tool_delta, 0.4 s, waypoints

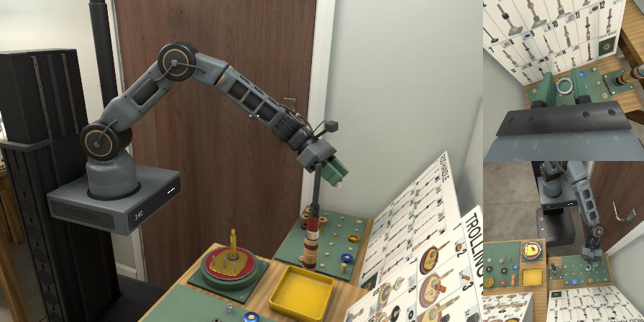R 255 359 812, 66 56 -51, -61 0 -79, 29. Base. Camera 567, 0 37 93, 100 -1 0

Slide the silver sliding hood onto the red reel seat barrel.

R596618439477500515471 B500500500
